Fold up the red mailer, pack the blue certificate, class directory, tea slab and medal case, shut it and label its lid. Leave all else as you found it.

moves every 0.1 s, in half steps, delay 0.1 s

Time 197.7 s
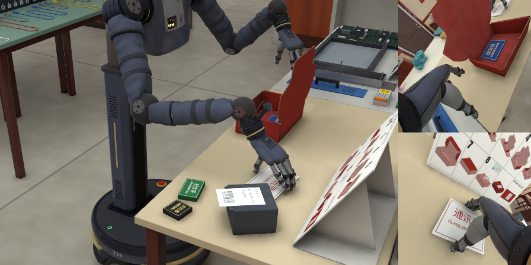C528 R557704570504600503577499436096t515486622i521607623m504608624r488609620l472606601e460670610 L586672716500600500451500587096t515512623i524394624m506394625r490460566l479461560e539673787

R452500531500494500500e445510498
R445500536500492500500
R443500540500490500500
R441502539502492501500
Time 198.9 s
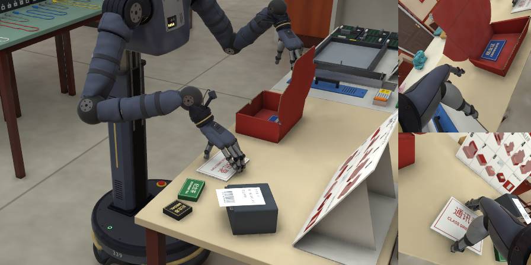C528 R521704592503600503586499450096t515486622i521608623m504609624r488609620l472606601e419671613 L586672716500600500451500587096t515512623i524394624m506394625r490460566l479461560e539673787

R442502528500492500500
R449502523502494501500
R461500518502496501500
R475488509498496499500
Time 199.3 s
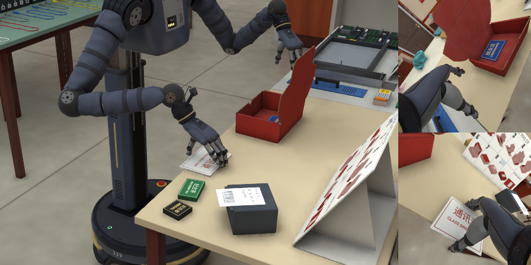C528 R507704599503600503589499455096t515486622i521608623m504608624r488609620l472606601e403665616 L586672716500600500451500587096t515512623i524394624m506394625r490460566l479461560e539673787

R486472506497498496500
R483474507493498487500
R473492508489498478500
R465506511487498473500
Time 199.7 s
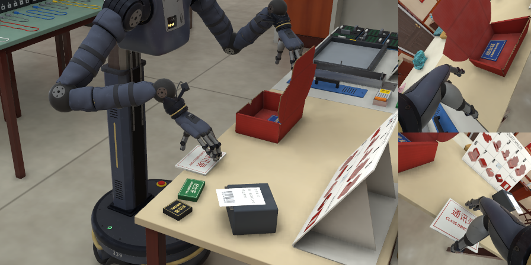C528 R503700600510599499590491457096t515486622i521608623m504608624r488609620l472606601e394662620 L587672716500600500451500587096t515512623i524394624m506394625r490460566l479461560e539673787

R463508510485498472500
R465510511483498473500
R465510511483498473500
R465510511485498472500
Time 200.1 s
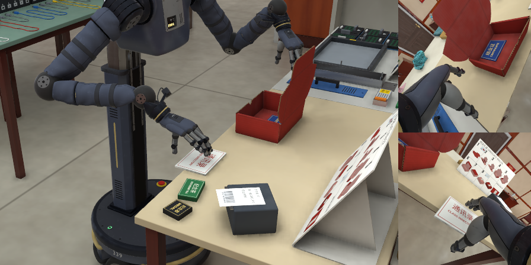C528 R496701602531594488586467461096t515486622i521608623m504608624r488609620l472606601e381659637 L586672716500600500451500587096t515512623i524394624m506394625r490460566l479461560e539673787

R466510509485498472500
R476508508490498481500
R489504503
R500500500499500497500
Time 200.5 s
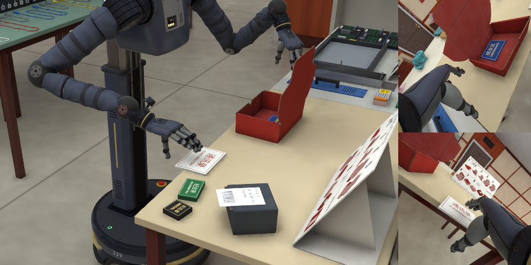C528 R490703604546587481580450466096t515486622i521608623m504608624r488609620l472606601e376655646 L586672716500600500451500587096t515512623i524394624m506394625r490460566l479461560e539673787

R501500498
hold
hold
hold
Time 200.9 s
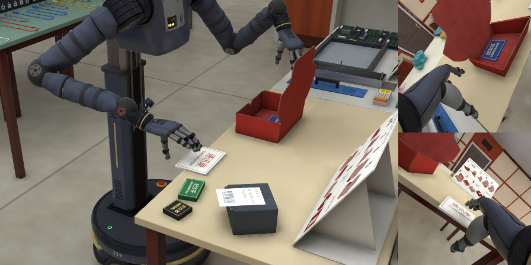C528 R491703604546586480579450466096t515486622i521608623m504608624r488609620l472606601e376655647 L586672716500600500451500587096t515512623i524394624m506394625r490460566l479461560e539673787

Ri501499500r499487502l500498501
Rt500501501i502498501m501499501r500459496l502473507
Rt500502501m502498501r501437469l506442494
Ri502499501r502448451l507438466
